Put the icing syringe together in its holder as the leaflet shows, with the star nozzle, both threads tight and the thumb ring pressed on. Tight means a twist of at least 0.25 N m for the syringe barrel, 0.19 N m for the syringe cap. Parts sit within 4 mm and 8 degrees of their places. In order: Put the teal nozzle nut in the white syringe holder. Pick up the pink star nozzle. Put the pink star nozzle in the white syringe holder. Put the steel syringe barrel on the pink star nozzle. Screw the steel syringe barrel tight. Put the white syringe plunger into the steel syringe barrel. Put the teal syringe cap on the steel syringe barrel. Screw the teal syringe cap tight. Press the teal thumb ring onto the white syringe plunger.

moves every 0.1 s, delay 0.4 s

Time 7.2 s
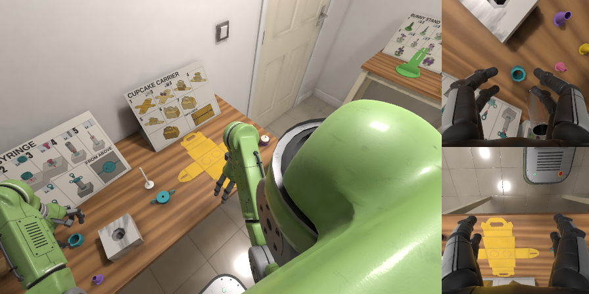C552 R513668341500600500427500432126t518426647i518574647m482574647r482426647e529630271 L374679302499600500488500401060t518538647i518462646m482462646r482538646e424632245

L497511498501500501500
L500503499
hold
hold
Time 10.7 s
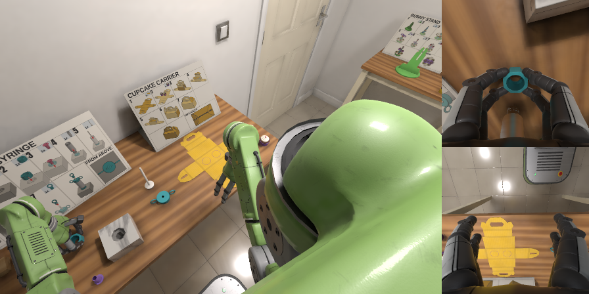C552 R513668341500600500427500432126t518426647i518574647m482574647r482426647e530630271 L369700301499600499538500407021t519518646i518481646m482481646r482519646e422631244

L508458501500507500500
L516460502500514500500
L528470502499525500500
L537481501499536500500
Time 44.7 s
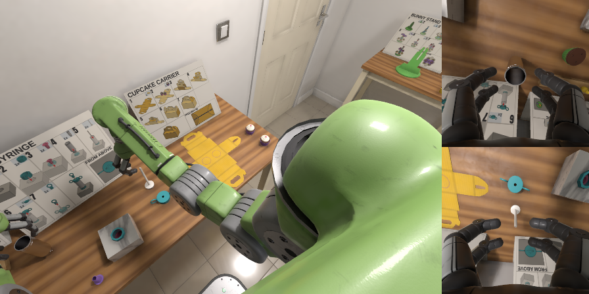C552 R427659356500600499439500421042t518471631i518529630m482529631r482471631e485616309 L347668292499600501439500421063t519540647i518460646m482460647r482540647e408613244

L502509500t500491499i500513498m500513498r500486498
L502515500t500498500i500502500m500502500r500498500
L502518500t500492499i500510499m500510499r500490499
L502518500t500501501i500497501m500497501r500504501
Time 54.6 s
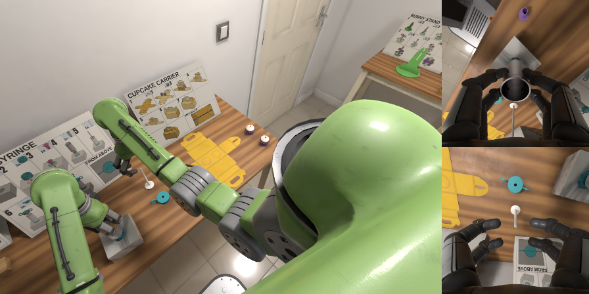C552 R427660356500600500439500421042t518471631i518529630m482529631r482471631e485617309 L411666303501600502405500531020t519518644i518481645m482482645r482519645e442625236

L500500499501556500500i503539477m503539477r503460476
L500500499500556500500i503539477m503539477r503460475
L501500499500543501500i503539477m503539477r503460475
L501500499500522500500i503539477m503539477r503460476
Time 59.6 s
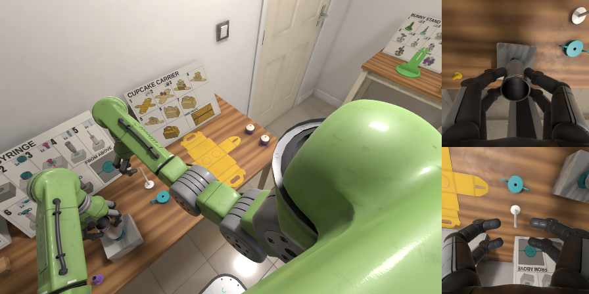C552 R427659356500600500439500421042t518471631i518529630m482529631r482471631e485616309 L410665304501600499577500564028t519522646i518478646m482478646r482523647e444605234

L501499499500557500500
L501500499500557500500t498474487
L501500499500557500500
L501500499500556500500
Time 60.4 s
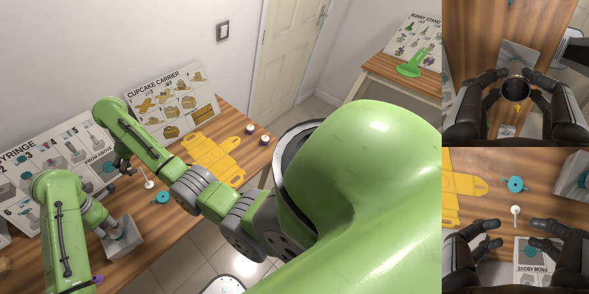C552 R427659356500600500439500421042t518471631i518529630m482529631r482471631e485616309 L411666304498600499573500432021t520518644i518481645m482481645r482519645e444611234

L500500498500557500500
L500500498500557500500
L501500498499557500500
L500500499499557500500
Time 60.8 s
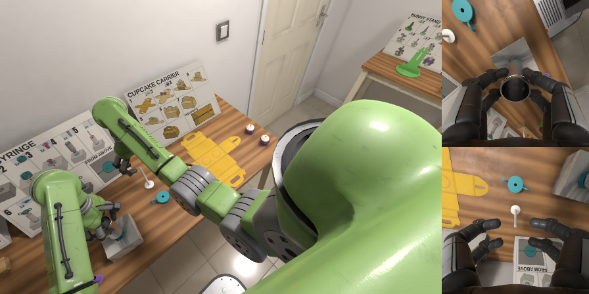C552 R427659356500600500439500421042t518471631i518529630m482529631r482471631e485616309 L411666304498600500500500400021t520518644i518481645m482481645r482519645e444614234

L500500499500557501500
L500500499500557501500
L500500499500557501500
L500500499500556500500
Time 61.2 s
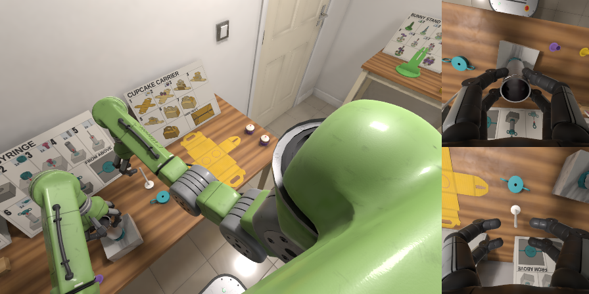C552 R427659356500600500439500421042t518471631i518529630m482529631r482471631e485616309 L411666303499600501427500432021t520518644i518481645m482481645r482519645e443618234

L500500500500557500500
L500500500500557501500
L501500500500557501500
L501500500500557501500
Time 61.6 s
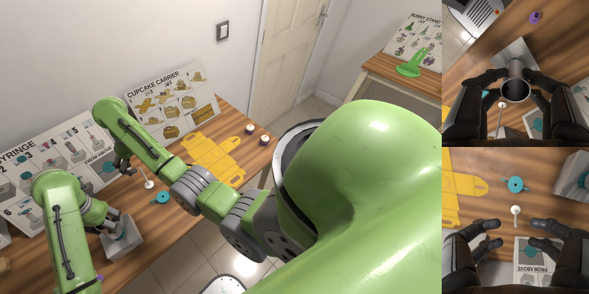C552 R427659356500600500439500421042t518471631i518529630m482529631r482471631e485616309 L411666303500600502400500507021t520518644i518481645m482481645r482519645e443621235

L501500499500557500500e500502501
L501500499501557500500
L501500499501557500500
L501500499500545500500
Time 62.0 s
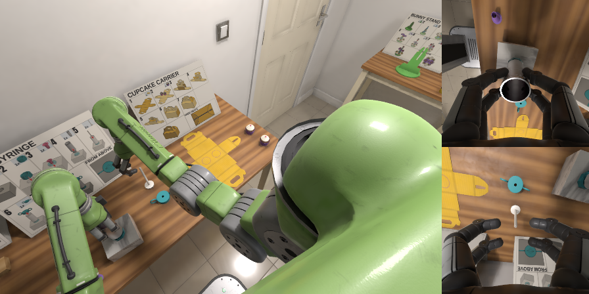C552 R427659356500600500439500421042t518471631i518529630m482529631r482471631e485616309 L410666303501600501438500578021t520518644i518481645m482481645r482519645e442624237

L501500500500522500500
L501500500501506500500
hold
Li501539477m501539477r501460476
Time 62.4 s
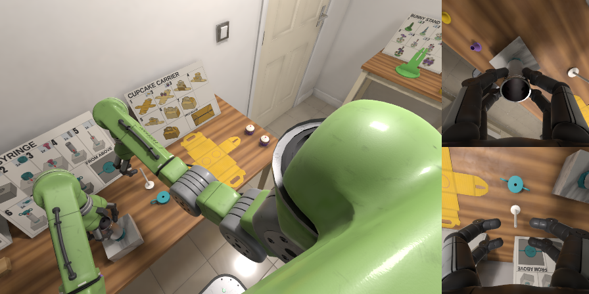C552 R427660356500600500439500421042t518471631i518529630m482529631r482471631e485617309 L410667303502600500515500599021t520518644i518481645m482481645r482519645e442627237

Li501539477m501539477r501460476
L501499499t499487495i501522491m501521491r501478491
Lt500501500i500501500m500501500r500499500
L500498499500494500500i500499500m500499500r500501500
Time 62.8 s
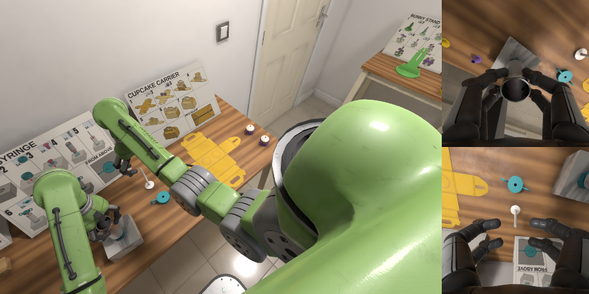C552 R427660356500600500439500421042t518471631i518529630m482529631r482471631e485617309 L410667304502600500535500594021t520518644i518481645m482481645r482519645e442627237

L500498499500483500500t500501500i500499500m500499500r500501500
L500498499500468500500t500501500i500499500m500499500r500501500
L501498499500455500500t500502500i500498500m500498500r500501500
L501499499500448501500t499509500i500491500m500491500r500508500
L501499499500446501500t499511501i500489501m500489501r500510501
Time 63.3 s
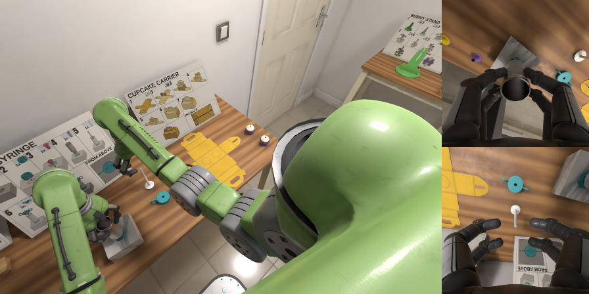C552 R427660356500600500439500421042t518471631i518529630m482529631r482471631e485617309 L410667303502600499529500596025t520520645i518479645m482479645r482522646e442627237

L501499499500446500500t499508501m500492501r500509501
L501499499501445500500t499503501i500497501m500497501r500504501
L501500499501445500500r500501500
L501499499500445500500r500499500
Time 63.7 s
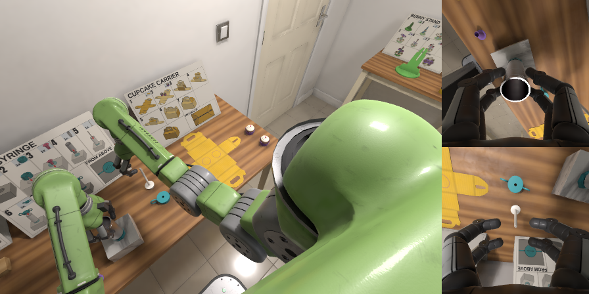C552 R427660356500600500439500421042t518471631i518529630m482529631r482471631e485617309 L410667303501600500465500594037t519527645i518473646m482474645r482526646e443624236

L501499499500445500500
L501499500500445500500e499493501
L500499499500446500500
L500499499500446500500
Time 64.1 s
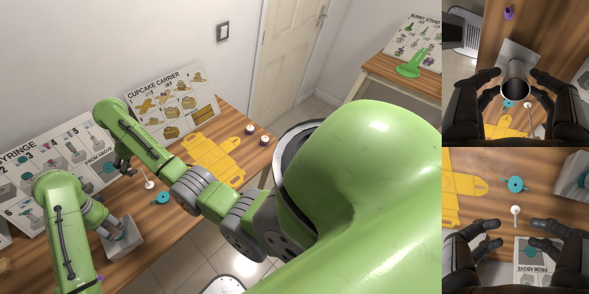C552 R427660356500600500439500421042t518471631i518529630m482529631r482471631e485617309 L411667303500600502409500541048t518532646i518468647m482468647r482532647e443620235

L501499499500445500500
L501499499500445500500
L501499499501446500500
L501500499501446500500
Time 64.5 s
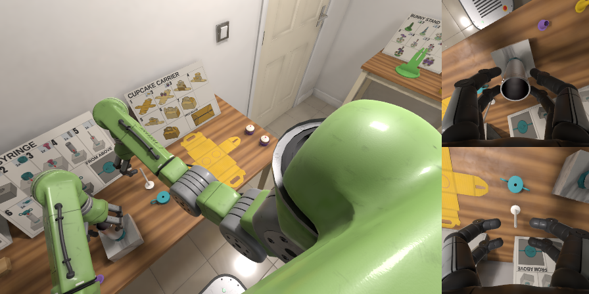C552 R427660356500600500439500421042t518471631i518529630m482529631r482471631e485617309 L411667303499600501407500463047t518532646i518468647m482468647r482531647e443617235

L501500499500445500500
L501499499500445500500e499498502
L500499499500445500500
Re499499501 L500499499500445500500e499503501
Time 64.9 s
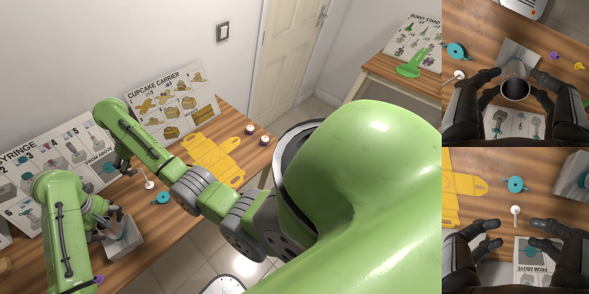C552 R427660356500600500439500421042t518471631i518529630m482529631r482471631e485617309 L411667303498600501460500408047t518532646i518468647m482468647r482531647e444613234

L500499499500446500500
L500499499501445500500
L501499499501445500500
L502499499500445500500
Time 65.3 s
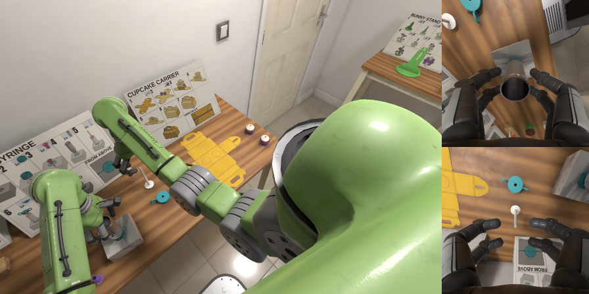C552 R427659356500600500439500421042t518471631i518529630m482529631r482471631e485616309 L411666303499600499538500408047t518532646i518468647m482468647r482531647e444610234

L502500499500445500500
L501499499500445500500
L501499499500445500500
L500498499500445500500
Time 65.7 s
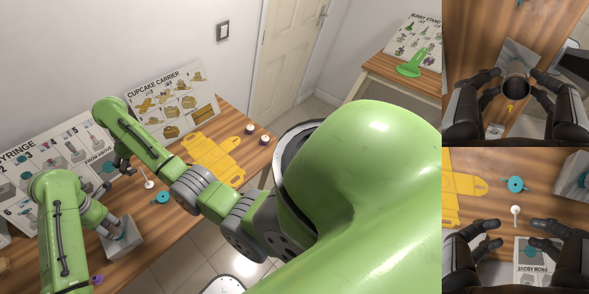C552 R427659356500600500439500421042t518471631i518529630m482529631r482471631e485616309 L411666304500600499592500462047t518532646i518468647m482468647r482531647e444607233

L500499499500457500500t500495500i500506500m500505500r500494500
L500501499500478500500t500489500i500511500m500511500r500489500
L501502499t500489500i500512500m500512500r500488500
L501502499t500496499i500507498m500507498r500493498
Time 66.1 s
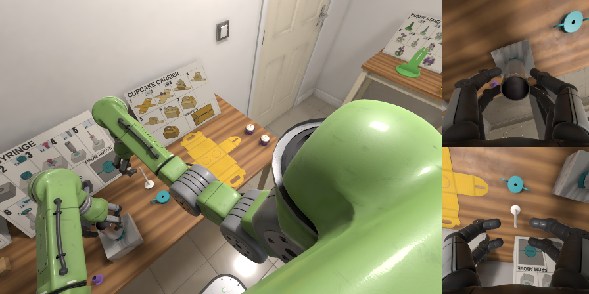C552 R427659356500600500439500421042t518471631i518529630m482529631r482471631e485616309 L411666304501600499592500540047t518532646i518468647m482468647r482531647e444603233

L501502499500513500500t500487495i500521492m500520492r500479492
L500501499500535500500t500476489i500536481m500535482r500463481
L500500499500551500500t500470485i500542475m500541476r500457474
L501500499500557500500m500539477
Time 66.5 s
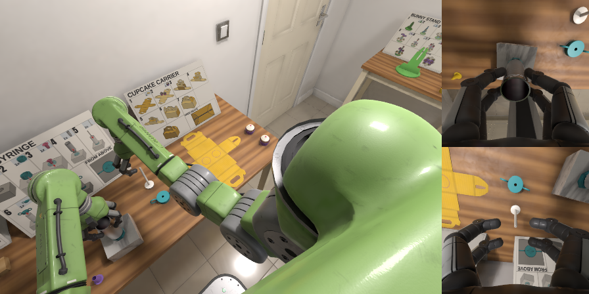C552 R427659356500600500439500421042t518471631i518529630m482529631r482471631e485616309 L410666304501600499576500565028t518522646i518478647m482478647r482523647e444603233

L501500499501557500500
L501500499501557500500t499473486r500459476
L501500499500556500500
L501500499500557501500
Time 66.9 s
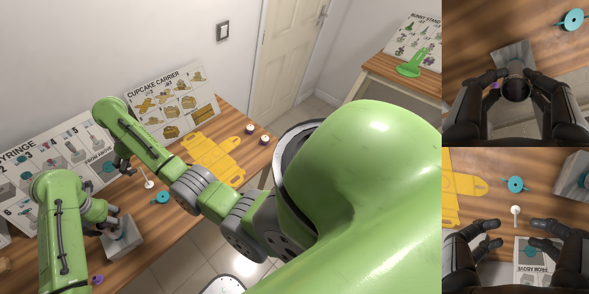C552 R427659356500600500439500421042t518471631i518529630m482529631r482471631e485616309 L410667304501600498596500527022t519519645i518481645m482482645r482520645e444605234

L501500500500557500500
L501499500500557500500
L501499500500557500500
L501499499500558500500
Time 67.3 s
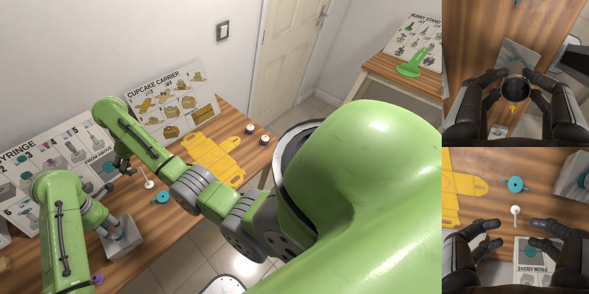C552 R427659356500600500439500421042t518471631i518529630m482529631r482471631e485616309 L411667304499600499580500440022t520518645i518481645m482482645r482519645e444608234

L501499499500557500500
L501500499500557500500
R501499499 L501500499500557500500
L501499499500556500500
